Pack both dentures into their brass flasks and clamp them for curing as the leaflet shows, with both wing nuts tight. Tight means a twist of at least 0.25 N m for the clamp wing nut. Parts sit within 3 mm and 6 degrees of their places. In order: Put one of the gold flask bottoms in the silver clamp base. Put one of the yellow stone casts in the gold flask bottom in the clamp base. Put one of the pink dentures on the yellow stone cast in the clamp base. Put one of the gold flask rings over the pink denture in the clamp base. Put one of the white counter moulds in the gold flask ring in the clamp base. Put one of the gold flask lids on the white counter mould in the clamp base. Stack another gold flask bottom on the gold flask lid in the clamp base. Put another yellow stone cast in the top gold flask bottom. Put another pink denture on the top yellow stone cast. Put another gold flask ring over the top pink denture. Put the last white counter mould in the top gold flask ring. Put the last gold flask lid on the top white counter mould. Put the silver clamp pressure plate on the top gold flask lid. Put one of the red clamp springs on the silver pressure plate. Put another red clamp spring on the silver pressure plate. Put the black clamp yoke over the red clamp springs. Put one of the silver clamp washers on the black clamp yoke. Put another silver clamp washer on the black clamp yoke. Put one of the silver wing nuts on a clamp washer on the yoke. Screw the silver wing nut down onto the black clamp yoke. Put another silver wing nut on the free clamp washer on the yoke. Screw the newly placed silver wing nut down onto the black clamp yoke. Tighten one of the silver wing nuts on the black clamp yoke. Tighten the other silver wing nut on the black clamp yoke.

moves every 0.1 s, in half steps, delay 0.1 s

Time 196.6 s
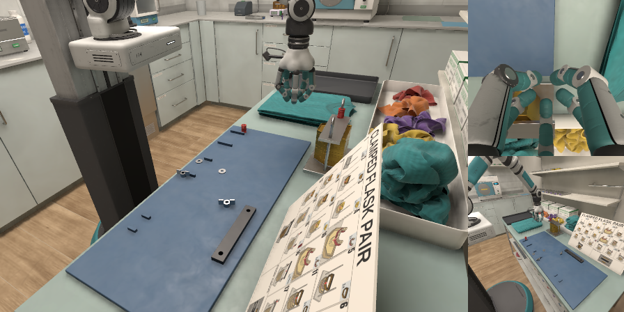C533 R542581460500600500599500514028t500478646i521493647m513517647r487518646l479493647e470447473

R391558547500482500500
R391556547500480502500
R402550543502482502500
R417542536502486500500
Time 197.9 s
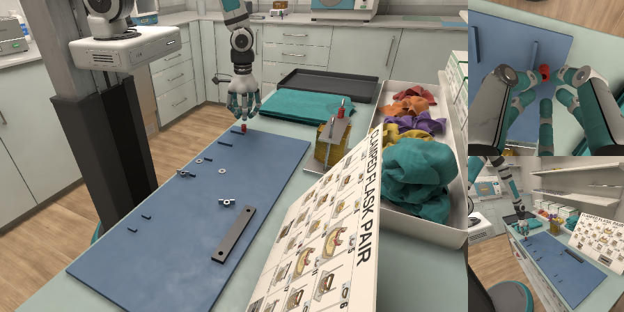C533 R506601477500600500593500536028t500478646i521493647m513517647r487518646l479493647e468444479

R498526498
R498538498
R498542498
R498534498
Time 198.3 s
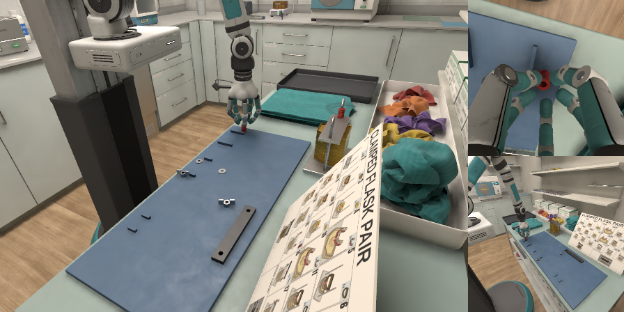C533 R505608477500600500593500537028t500478646i521493647m513517647r487518646l479493647e472448479

R498522498t500501500i499501500m499499500l502500500
R498510498t500505500i495502500m497496500r502497500l505501500
R498504500
Rt500505500i495501500m497496500l506502500
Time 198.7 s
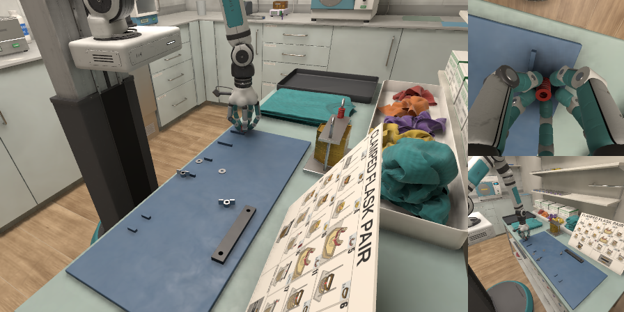C533 R505612477500600500593500537024t500481647i519494647m511516647r488517646l481494647e476452479

Rt500505500i495501500m497496500r503496500l505502499
Ri496501500
Rt500500499i499500499m499499499r503496500l501500499
Rt500505497i493502496m495494496r503496497l508502496
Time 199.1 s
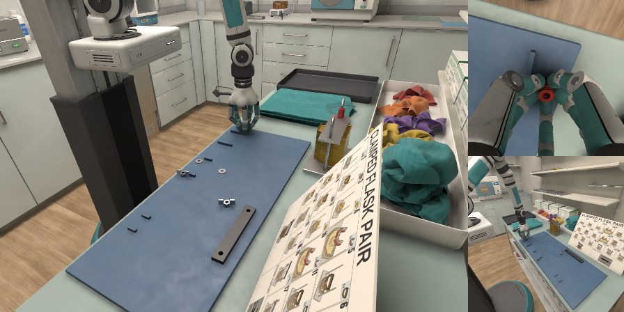C533 R505612477500600500593500537016t500484647i516495648m510513648r490514647l484495647e476452479

Rt500515492i480506487m487483487r511485489l521506487
Rt500522487i471509479m482475479r516478480l530510478
R498498498
Rt500519488i474507482m484478481r514481484l527507481
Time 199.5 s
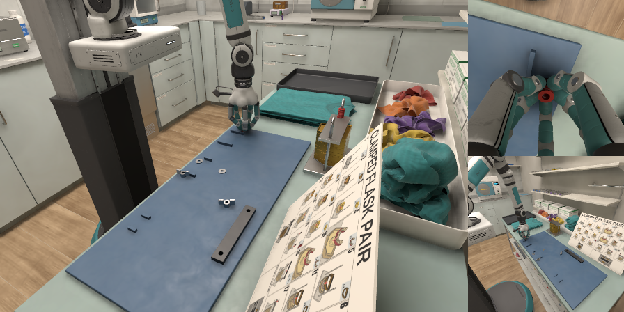C533 R506613477500600500593500537012t500486646i514497646m509511646r491512645l486497646e476452479

Rt500517489i476506484m485480483r513483486l526506483
Rt500517490i477505485m485481484r513484487l525505484
Rt500516490m486481485r512485488l524505484
R498494498i478505486m486482485l524505485
R498488498r512486488l523505485
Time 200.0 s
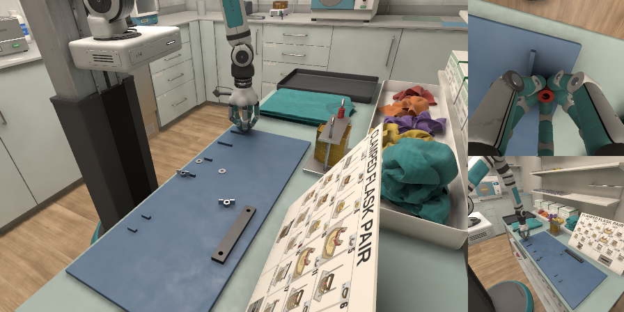C533 R506613477500600500593500537012t500486646i514496646m509511646r491512645l486496647e476452479

R498480498t500516491i478504486m486482486r512486489
R498474500
R498468500
R498466498t500515491i479504487m487483486r512487489l523504486
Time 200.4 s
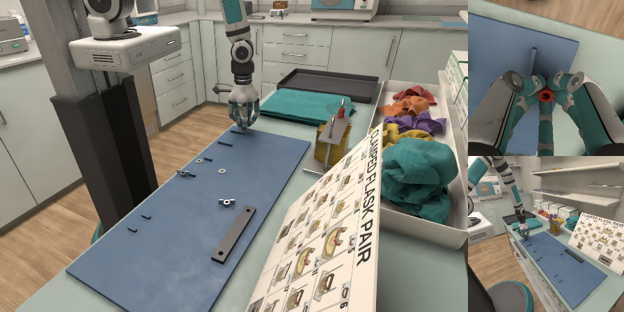C533 R506609477500600500593500537013t500486646i514496646m509511646r491512645l485496647e473449479

R498470498m487483487
R498478498m487484487r511487490l522503486
R498486498i480503487
Rr511488490
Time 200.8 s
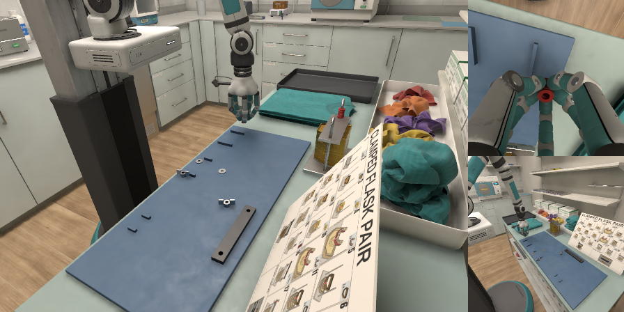C533 R505603477500600500593500537013t500485646i514496646m509511646r491512645l485496647e469445479

hold
hold
R508492488
R520484476
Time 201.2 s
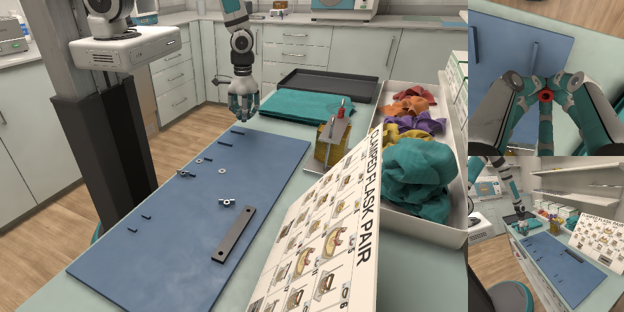C533 R506602476500600500593500537013t500485646i514496646m509511646r491512645l485496647e469445479

R538472454502500502500
R555460435
R566452420
R571448415500502500500i479502488
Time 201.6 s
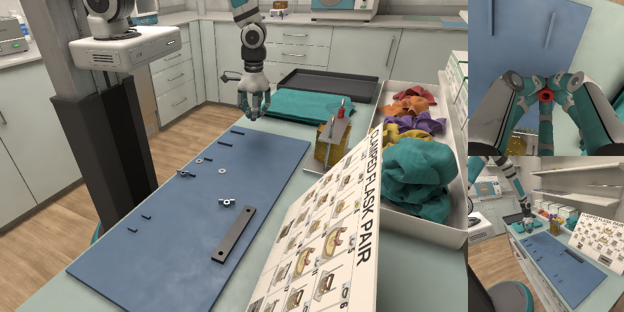C533 R515596465499600501593500537013t500485646i514496646m509511646r491512645l485496647e467444474

R573448413
R573448413
R573448413500502500500
R571448415
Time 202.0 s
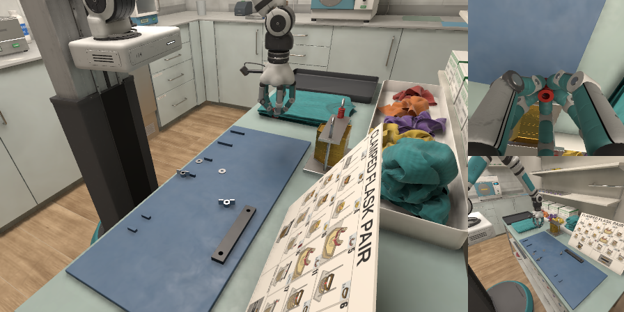C533 R532585447499600501593500536013t500485647i514495646m509511646r491512645l485496647e467445467

R571448415
R573446413500500500500m487485488r511489492l522502487
R573446413
R570450416500502500500
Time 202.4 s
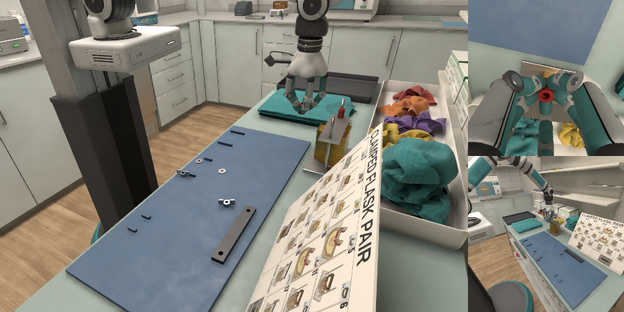C533 R548574428499600502593501536013t500485646i514495646m509511646r491512645l486495647e470451459

R561460425
R551472437500502500500
R535490459i480503488
R518504478t500514491r510490491l521503487
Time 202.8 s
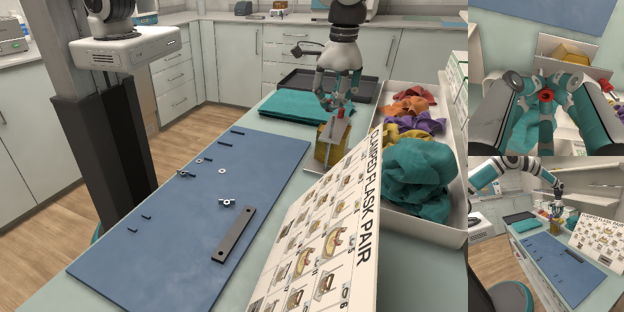C533 R561566413498600502594501534013t500485646i514495646m509511646r491512646l486495647e476462452

R506506491
R500502498i481502489m488486489
Rt500516491i479503488m487485488r511489491l523504486
Rt500517490i477504486m486483486r512487490l525505484
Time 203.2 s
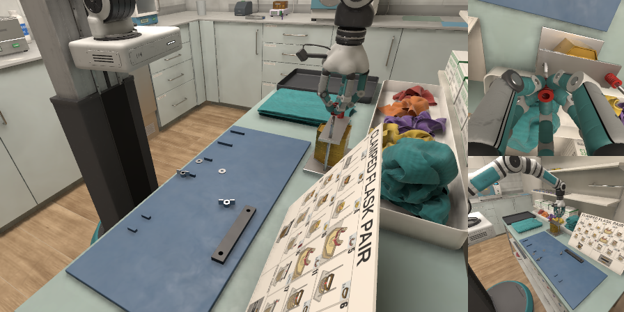C533 R562568412498600502594501534013t500485646i514495646m509511646r491512645l486495647e478466450

Rt500518489i476504485m485482485r513486489l525505483
hold
Rt500517489i477504485r512487489
R500496500t500517490m486483486l524504484
hold
R498498500
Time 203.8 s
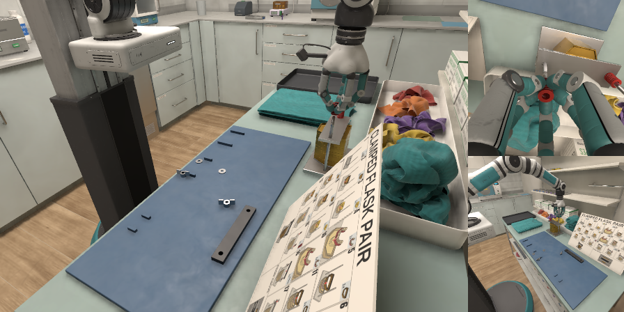C533 R563568412498600502594501534013t500486646i514495646m509511646r491512645l486495647e478466451

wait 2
R498500500502500500500i477503486r512488491
R498504498
R498506498
R498508500
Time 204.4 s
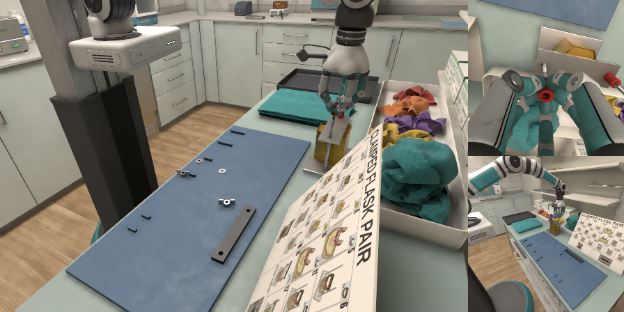C533 R563568412498600503594501534013t500486646i514495647m509511646r491512645l486495647e478467450

R496508501t500516490i478503486m486484487r511488490l523504485
R496506501
R498506500
R498506500
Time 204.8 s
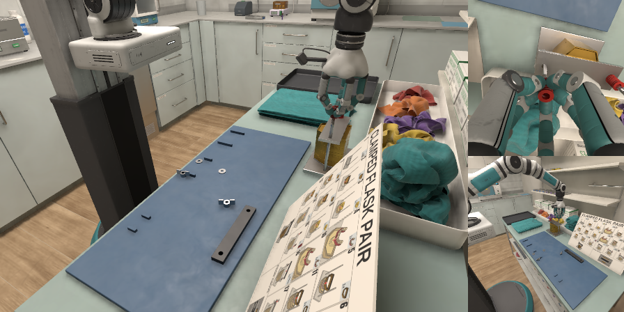C533 R562570412498600503594501534013t500486646i514495646m509511646r491512645l486495647e478467450

hold
hold
hold
R498510500
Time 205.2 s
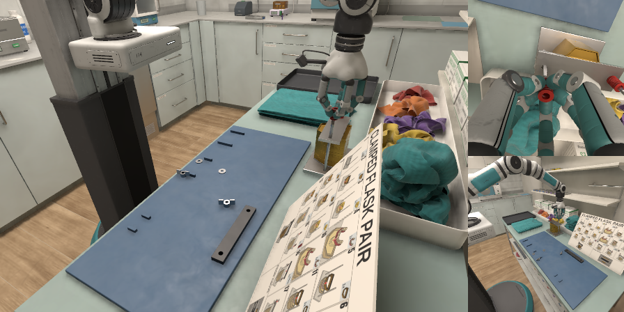C533 R562571412498600503594501534013t500485646i514495646m509511646r491512645l486495647e478468450

R498524500
R498536500
R498538500
R498540500
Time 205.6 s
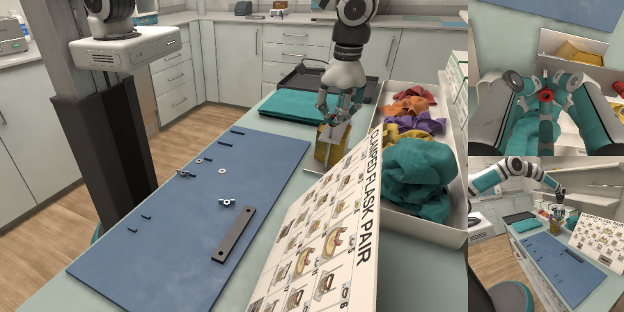C533 R562577412498600503594501534013t500485646i514495646m509511646r491512645l486495647e479470450

R498534500
R500524500
R500514500t500513493i483503490m489488491r508491493l518504489
R498506500t500504498i494501497m496496497r503497498l506501497
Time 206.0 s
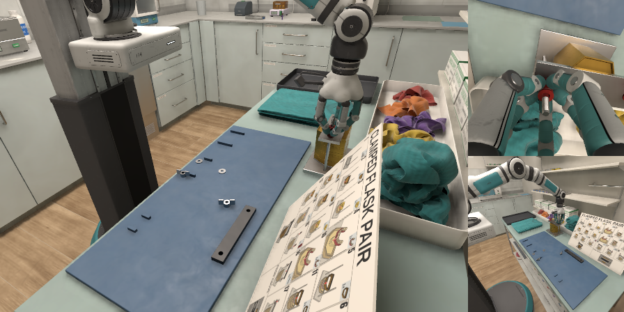C533 R562584412498600503594501534013t500485646i514495647m509511646r491511645l486495647e481474449

R498502500t500499500i501500500m500501500r500501500l499500500
hold
Rm500501500r500501500
Rt500500499i500500499m500501499l500500499
R498496500t500498499i502499499m502502499r498503499l498499499
R498484500t500495499i505498499m504505499r496505500l495498499
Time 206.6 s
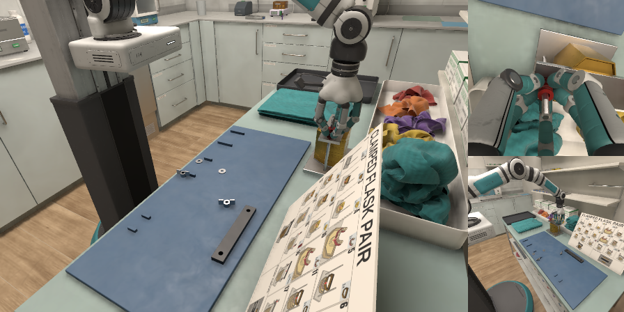C533 R562585412498600503594501534017t500483647i516494647m510513647r490513646l484494647e481475449

R498466500498500498500t500494500i506498500m503505501r496506501l494498500
R498444498t500496500i504499500m502504501r498503501l496499500
R496432501496500499500t500499501r500501501l499500501
R498442498
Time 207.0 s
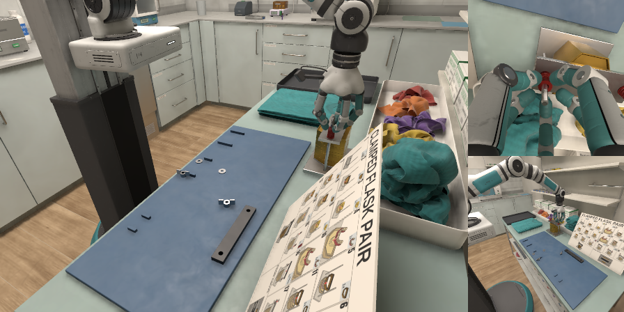C533 R562578412499600502594501534028t500477646i521493646m513517646r487518646l479493646e480471450

R498462500498500498500
R498482498
hold
hold
